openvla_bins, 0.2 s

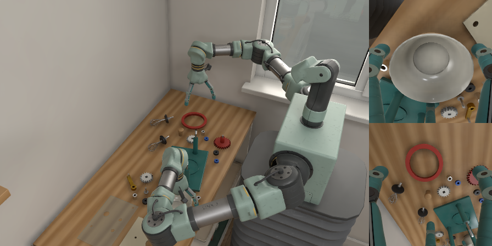R 61 -134 1669, 0 76 64, 36 60 -71, 142, tips 0 -81 147, 70 40 147, -70 41 147. L -32 307 1348, 0 77 64, -62 50 -60, 141, tips 0 79 147, 68 -39 147, -68 -39 147. Base. Camera 2039, 0 -77 -64

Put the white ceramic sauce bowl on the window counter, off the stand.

128 128 128 128 128 128 255 128 128 128 128 128 128 128 128 128 128 115 117 128 128 128 254 128 128 128 128 128 128 128 128 128 128 128 128
